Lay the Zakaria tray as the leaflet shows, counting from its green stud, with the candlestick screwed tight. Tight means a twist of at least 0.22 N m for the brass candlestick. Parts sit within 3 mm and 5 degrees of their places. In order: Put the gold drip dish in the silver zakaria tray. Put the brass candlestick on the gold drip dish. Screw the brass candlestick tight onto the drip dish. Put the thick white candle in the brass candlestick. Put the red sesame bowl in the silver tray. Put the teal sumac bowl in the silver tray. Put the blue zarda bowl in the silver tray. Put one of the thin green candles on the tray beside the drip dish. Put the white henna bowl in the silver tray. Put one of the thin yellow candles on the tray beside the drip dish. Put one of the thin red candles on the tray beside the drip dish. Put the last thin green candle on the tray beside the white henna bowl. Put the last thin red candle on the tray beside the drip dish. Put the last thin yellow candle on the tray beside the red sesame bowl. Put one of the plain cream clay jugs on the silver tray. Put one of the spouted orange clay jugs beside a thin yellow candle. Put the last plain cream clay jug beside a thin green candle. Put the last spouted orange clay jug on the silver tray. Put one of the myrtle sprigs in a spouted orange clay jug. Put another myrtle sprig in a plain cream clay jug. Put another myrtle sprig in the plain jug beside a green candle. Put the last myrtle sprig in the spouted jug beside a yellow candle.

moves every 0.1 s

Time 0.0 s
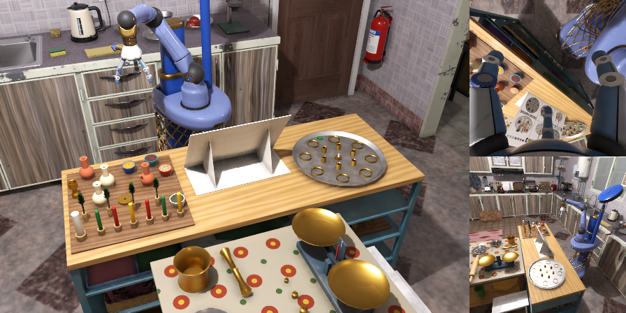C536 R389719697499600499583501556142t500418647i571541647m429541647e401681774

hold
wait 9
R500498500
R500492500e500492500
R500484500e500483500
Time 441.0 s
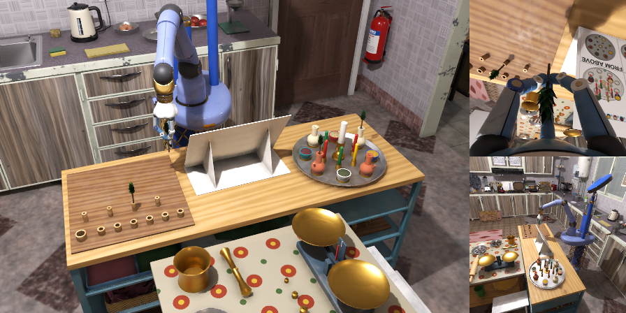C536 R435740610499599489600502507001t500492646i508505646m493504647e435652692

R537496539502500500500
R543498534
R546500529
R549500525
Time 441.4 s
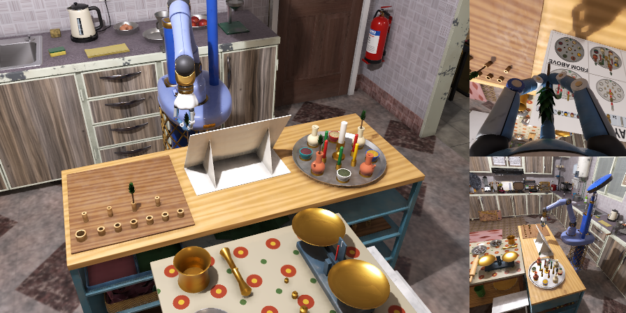C536 R454739624498599490600502507001t500492646i508505646m493504647e442646704

R550500522
R550501521t500507496i492495495m510494494
R551501520502500499500t500508496i491495495m511493494
R551501520t500507496i492495495m509494494
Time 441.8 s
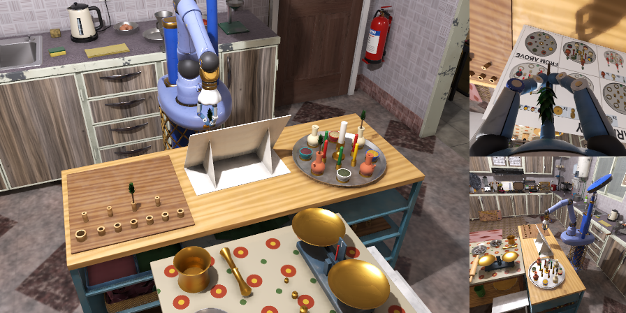C536 R476739633498600491600502507001t500492646i508505646m493504647e448644707

R550501519t500508496i491495495m511493494
R550501519i490495494m511493493
R550501519t500506497i493497496m508495495
R550501519
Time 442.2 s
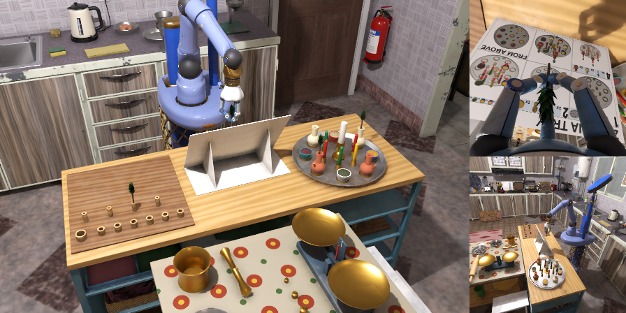C536 R499740641499600492600502507001t500492646i508505646m493504647e453645706

R550501520
R550501519i493496496m509494495
R550500519501499499500
R550500520i492495496
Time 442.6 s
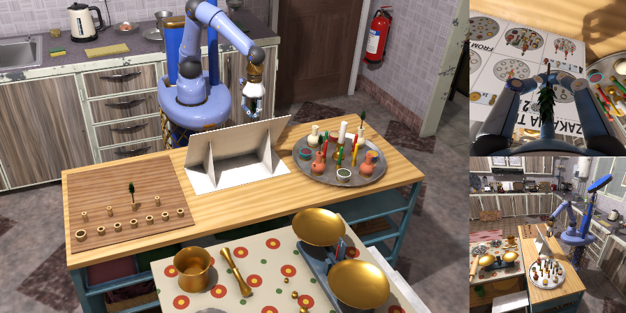C536 R521740649499600493600502507001t500492646i508505646m493504647e460648702

R550501520i493496497m508494495e521511485
R550501520i493496496m509494494
R550501519
R551501520t500507496i491495495m510494494
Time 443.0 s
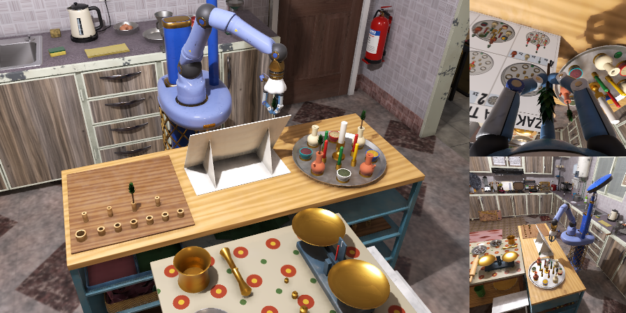C536 R543740658499600493600502507001t500492646i508505646m493504647e471653696

R551501519t500508495i490495494m511493493
R551501519501500499500t500509495
R550501520
R550501520t500508496
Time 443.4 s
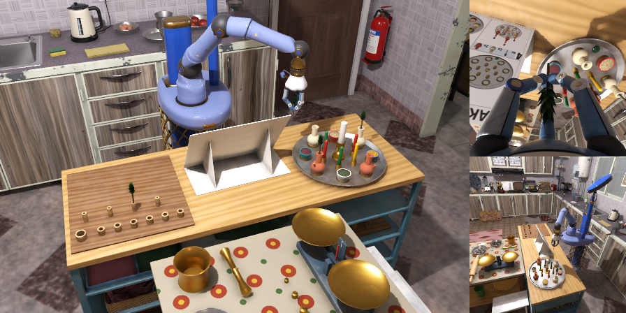C536 R565741667499600494600502507001t500492646i508505646m493504647e487662693

R550502520
R550505519
R546511518
R539516515500500499500
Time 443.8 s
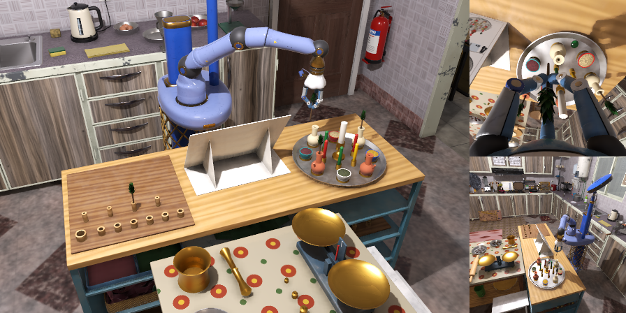C536 R585744675498600495600502507001t500492646i508505646m493504647e505676696

R525521509
R511523503
R502516500
R500508500t500506497i494497496m508495495
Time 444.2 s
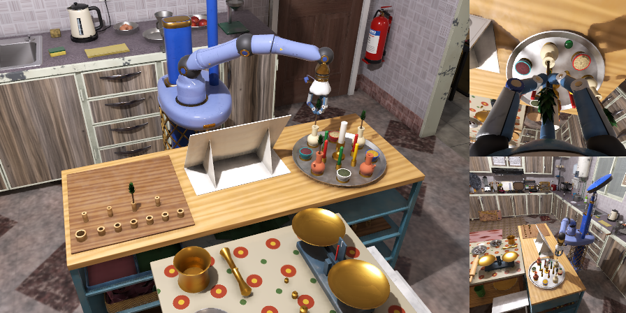C536 R590753676499600495600502507001t500492646i508505646m493504647e511684698

R500502500
hold
Ri493496497
hold
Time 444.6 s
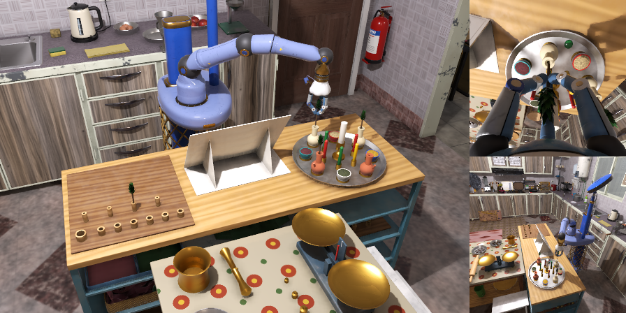C536 R590753676499600494600501507001t500492646i508505646m493504647e511684697

hold
R499501500
R498502499499500499500
R498502499
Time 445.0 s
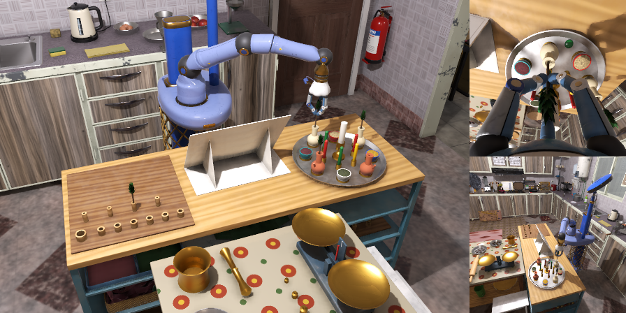C536 R590753676500600494600500507001t500492646i508505646m493504647e510683697

R499502500
R500502500
R500504500
R500505500
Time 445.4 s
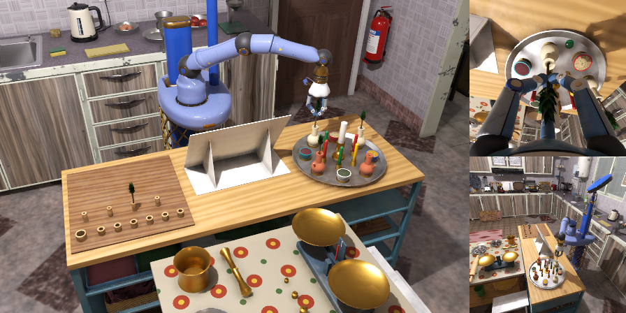C536 R590755676500600494600500507001t500492646i508505646m493504647e510683697

R500505500
R500505500
R499505500
R499505500
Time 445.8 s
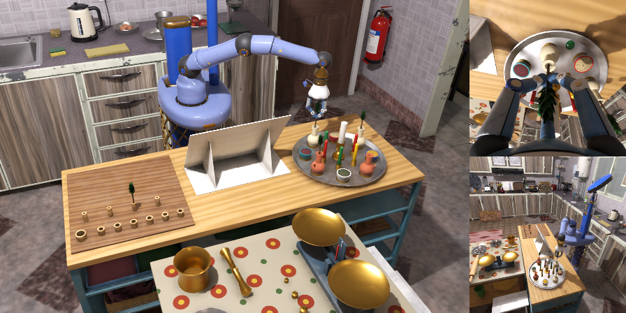C536 R589757676500600494600501507001t500492646i508505646m493504647e510683697

R500505500
R500505500
R500505500
R500505500
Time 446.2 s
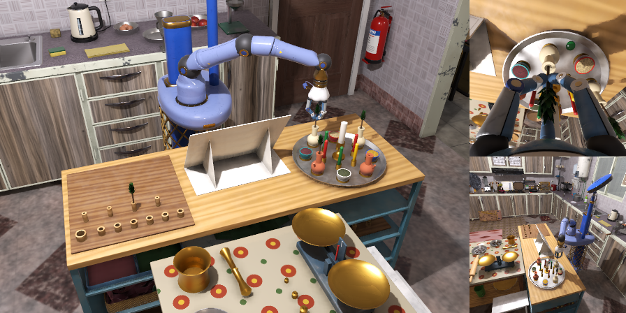C536 R590760676500600494600500507001t500492646i508505646m493504647e510684696

R500505500
R500505500
R500505500
R500504500
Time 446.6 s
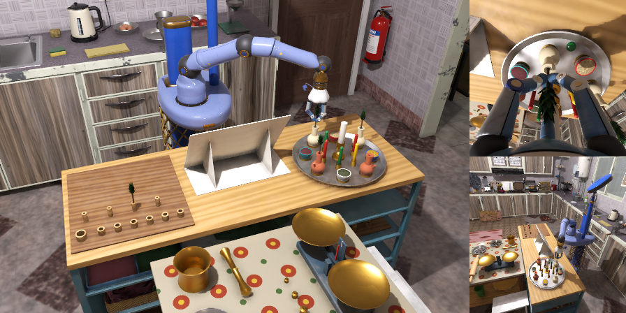C536 R590762676500600494600500507001t500492646i508505646m493504647e511685696

R499504500
R499505500
R500505499
R500505500
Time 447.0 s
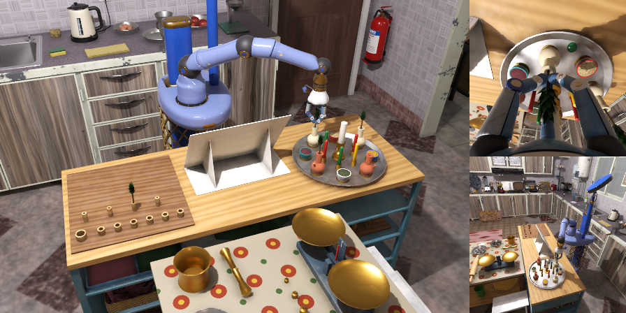C536 R590764676500600494600501507001t500492646i508505646m493504647e511685696

R500505500
R500505500
R500505500
R499505500
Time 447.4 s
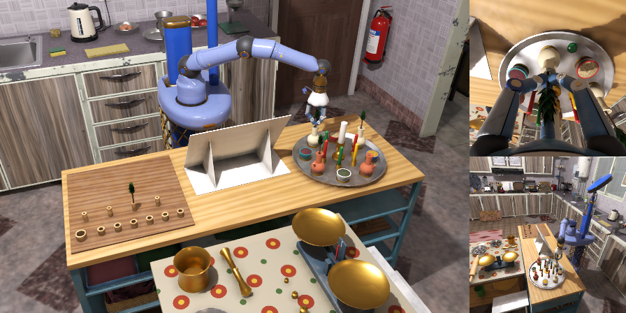C536 R590766676500600494600500507001t500492646i508505646m493504646e511686696

R499499500i491495495m509494495
hold
hold
hold
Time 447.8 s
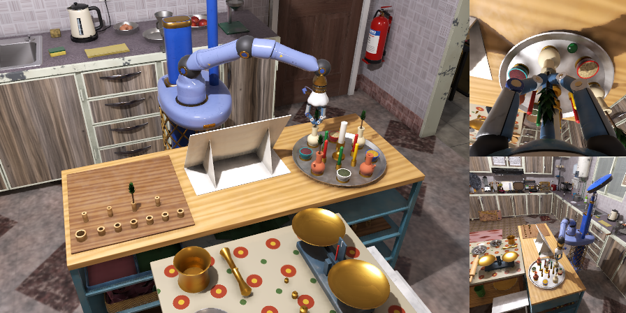C536 R589766676500600494600500507001t500492646i508505646m493504647e511686696

hold
hold
Rt500503499i495498498m505497498
Rt500501500i499500500m501500500
Rt500499500i501500500m499500500
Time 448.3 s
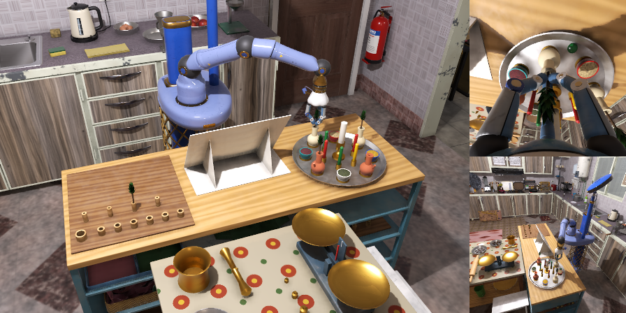C536 R589765676500600494600500507003t500491647i509505647m492504647e511686696

Rt500498499i501501499m499501499
Rt500498499i502501499m498501499
Rt500497500i503501500m498501500
Rt500492500i507504500m492505500
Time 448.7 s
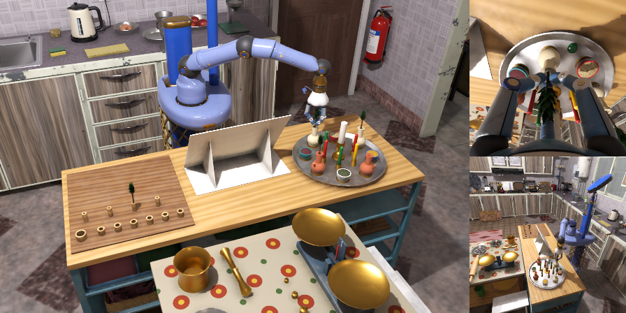C536 R589765676500600494600500507008t500488646i511506646m490505647e511686696

Rt500487500i511506500m488507500
Rt500483500i515509500m485509500
Rt500484500i514508500m485509500
hold
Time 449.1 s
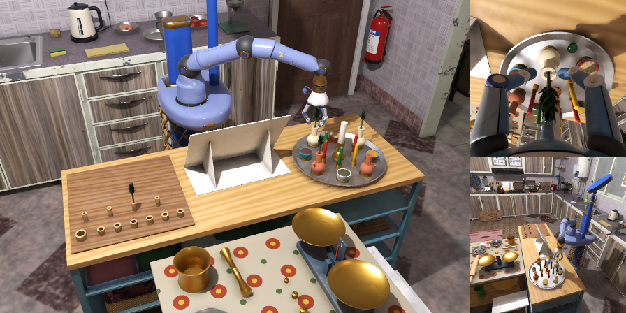C536 R589765676500600494600500507044t500469646i526515646m474515647e511686696

hold
hold
hold
R500496500
R500490500
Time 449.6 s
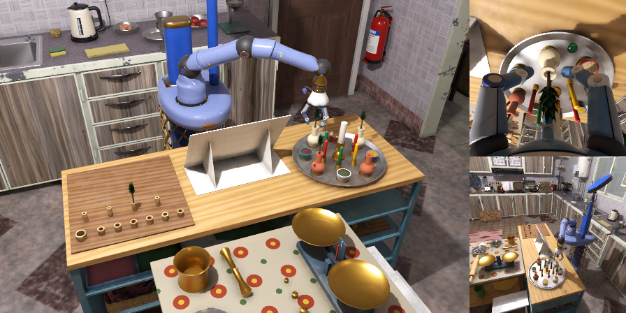C536 R589765676500600494600500507052t500466646i529517646m470517647e511686696

R500480500
R500470500
R497460499
R494453499
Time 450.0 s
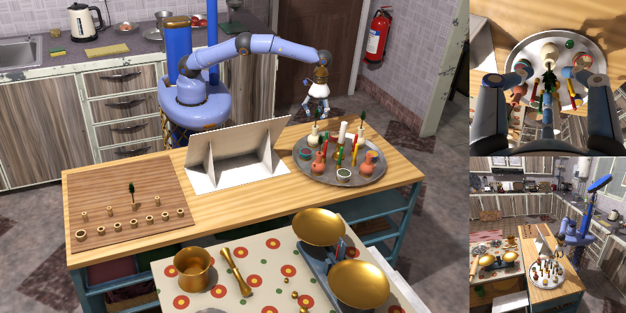C536 R589753676500600494600500507052t500466646i529517646m470517647e510682697

R484453496
R469462493499501500500
R456473490498501500500
R449482489498501500500
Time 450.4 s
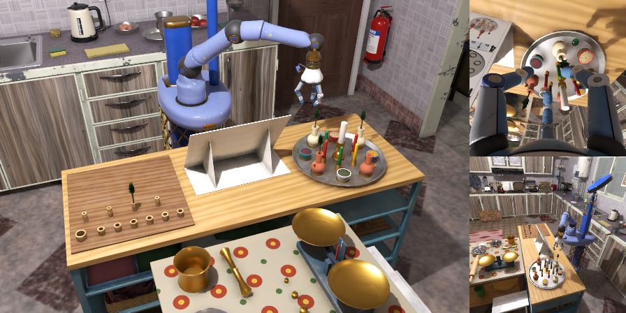C536 R577736673501600492600499506052t500466646i529517646m470517647e497668698

R447488488498501500500
R447492487498501501500
R446494487498501501500
R446496488499502501500
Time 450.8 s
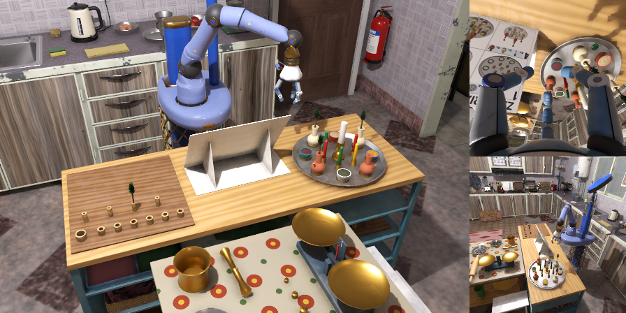C536 R555732668502599488600499505052t500466646i529517646m470517647e478653702

R446498488499502501500
R447499488498501501500
R447500487498501501500
R446501486498502500500
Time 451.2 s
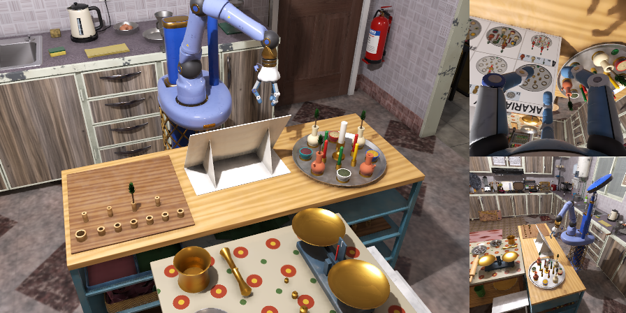C536 R531731662502599485600499503052t500466646i529517646m470517647e463645711

R447501484
R448500483498501501500
R449500482498501501500
R449500480498501500500
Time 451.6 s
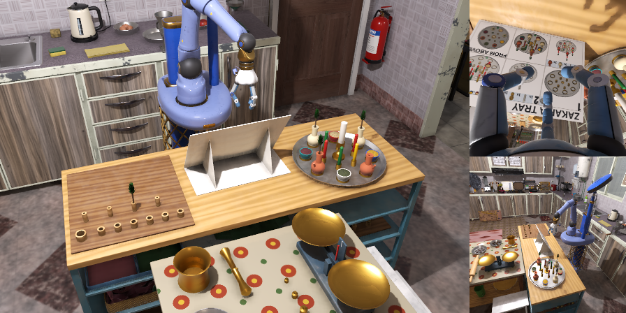C536 R508732655502598482600498502052t500466646i529517646m470517647e454642722

R450501478498502500500
R451501477498502501500
R453500475498501501500
R453500473498501500500
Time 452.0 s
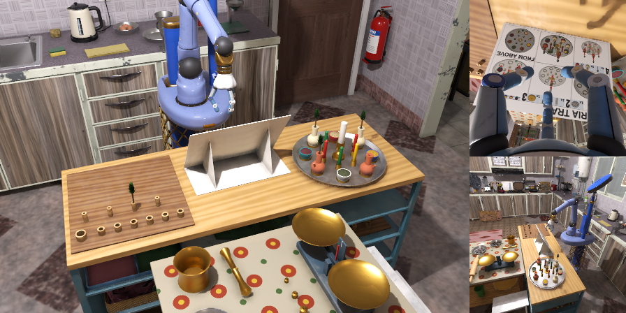C536 R487732645502598479600498500052t500466646i529517646m470517647e450641726

R454501472498502500500
R455501470497502500500
R456501468
R457500466497501500500
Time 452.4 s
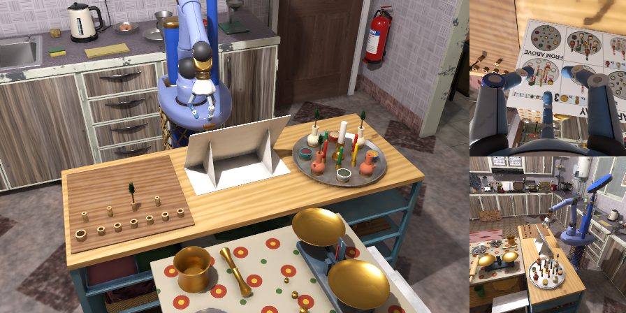C536 R467732632503597476600497498052t500466646i529517646m470517647e448641721

R459501465497501500500
R460501464497501500500
R461501462497502500500
R462501461497502500500
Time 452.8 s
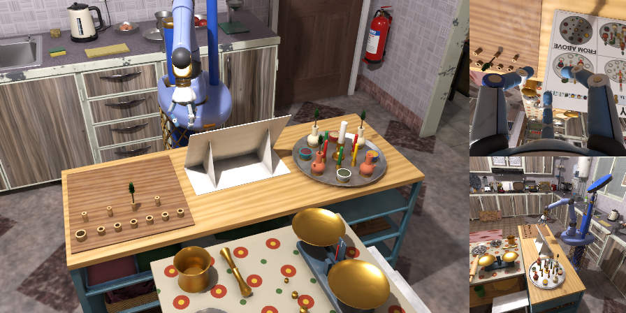C536 R449733617503596473600496496052t500466646i529517646m470517647e445644710

R463501460497501500500e486511468
R464502459497501500500
R464504458497501500500
R466506459497501500500
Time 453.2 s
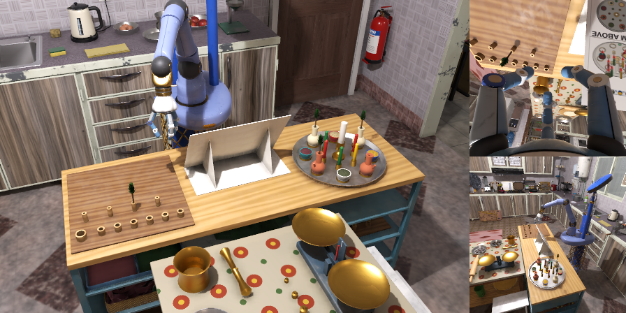C536 R432734599503595470600495495052t500466646i529517646m470517647e439649696

R466509458497502500500
R466512459497502500500
R467517460496501499500
R469522462496501499500
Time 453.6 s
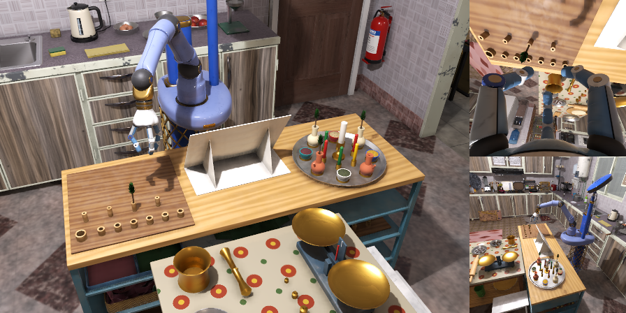C536 R417739582503594467600494493052t500466646i529517646m470517647e431660680

R471528465497502500500
R475535468497502500500
R479542473497501500500
R484547479497501500500
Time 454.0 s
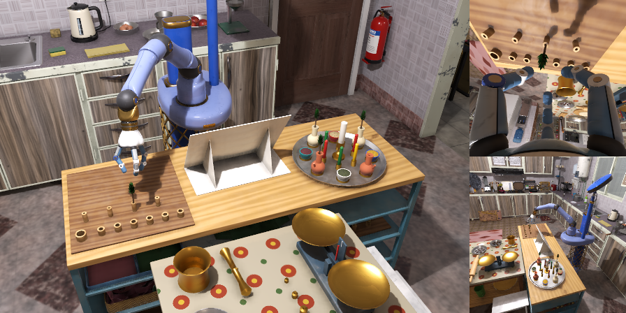C536 R405754569503593465599494492052t500466646i529517646m470517647e424676668

R490546486
R496541492
R500530496499500500500
R501519499
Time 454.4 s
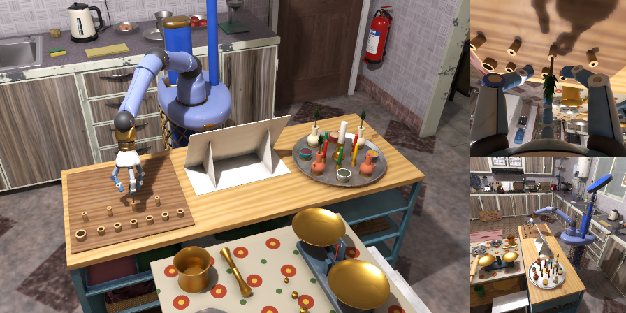C536 R402771565503593463599494491052t500466646i529517646m470517647e421686662

R501511500
hold
hold
hold
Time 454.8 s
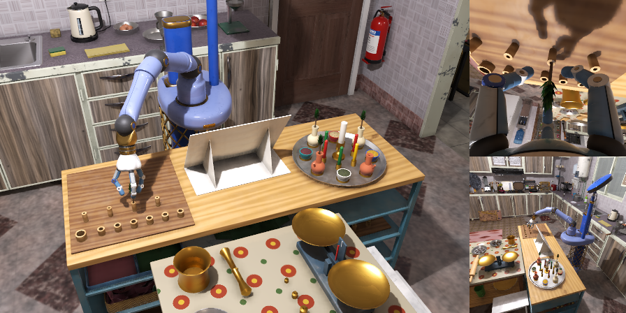C536 R402774564503593463599494491052t500466646i529517646m470517647e421687662

hold
R501505501t500502500i498499500m502499500
R503511503t500507500i493496500m507496500
R502511502t500511500i490494500m510494500
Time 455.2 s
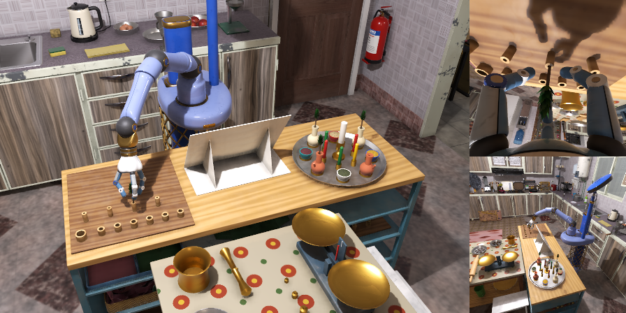C536 R403777565503593463599494491044t500470646i526515646m474515647e421687662

R501506501t500511500i490494500m510494500
R500502500t500501500i498499499m502499499
Rt500504499i494497498m507496498
R500500500t500504500i497499500m503498500
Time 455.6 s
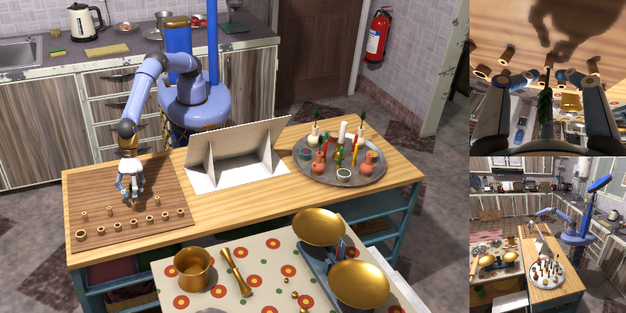C536 R403778565503593463599494491027t500477646i518511645m481511646e420687661

Rt500502500i498499500m503498500
Rt500504499i495497498m505497498
Rt500503501i498499501m503498501
Ri498499501
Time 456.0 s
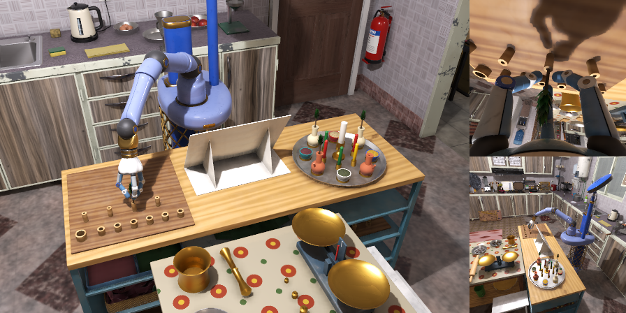C536 R403778565503593463599494491018t500482646i515509645m486508646e420687661

Rt500503501i499499502m502499502
Rt500505500i497498501m504498500
Rt500506500i496498500m505497500
Rt500505500i495497500m505497500
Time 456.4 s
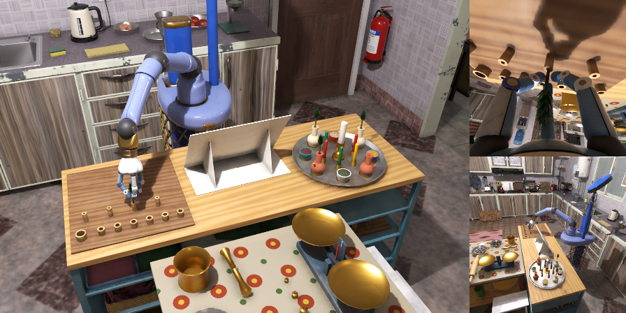C536 R403778565503593463599494491010t500487647i512507647m489506647e420687661

Rt500505500i495497500m505497500
Rt500505500i496497500m505497500
Rt500501500i495497500m502499500
Ri497498500m501499499
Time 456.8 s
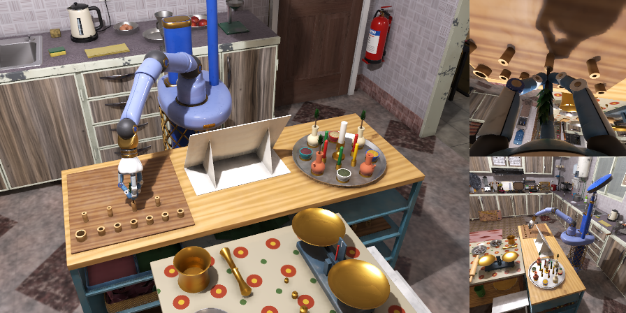C536 R403778565503593463599494491004t500490648i508505648m491505648e420687661

Rt500505497i495497497m507496496
Rt500509495i492495494m511494493
Rt500509496m510494494
R500498500
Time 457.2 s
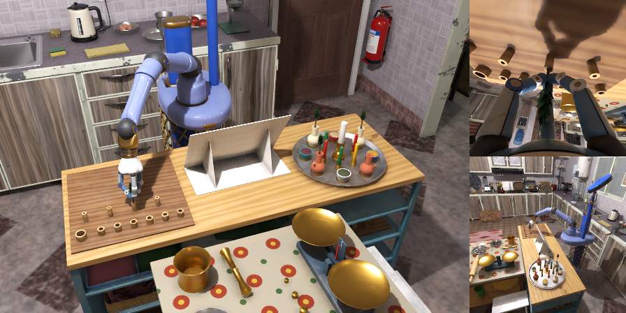C536 R403778565503593463599494491001t500491647i507504646m493504647e420687661

R500493500
R500486500
R500477500
R502468500
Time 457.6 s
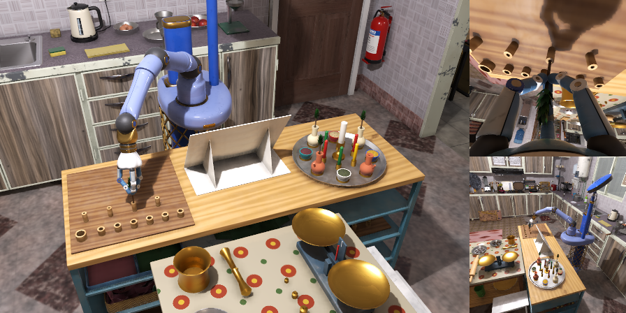C536 R403770565503593463599494491001t500491647i507505646m493504647e421685662

R514464502
R527463504501499500500
R536466505502498500500
R540470505503498500500t500508496i492494495m509493494
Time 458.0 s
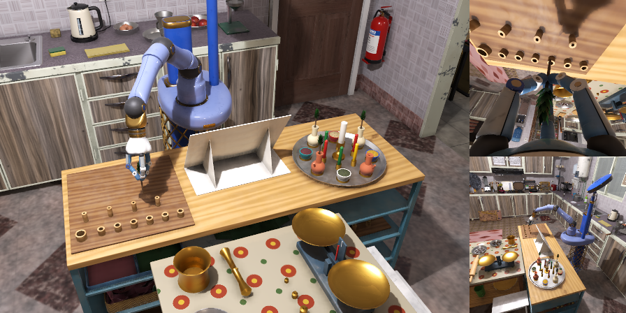C536 R415755567503593464600494493001t500491647i507505646m493504647e427676666

R542472505503498500500t500509496i491494494m510493494
R543472505503498501500t500510495i490493493m511492493
R543473505503498501500
R544475504503498500500t500508496i492494495m510493494
